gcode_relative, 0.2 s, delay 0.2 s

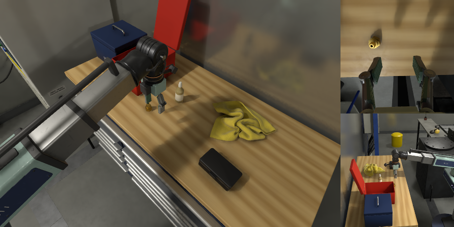R 712 38 89, 0 0 -100, 0 -100 0, 60. Base. Camera 394 -322 624, 48 42 -77, 69 -73 3

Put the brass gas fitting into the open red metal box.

G91 G1 X7.2 Y22.9 Z-8.6
M100 (base) 0.4 0.0 0.0
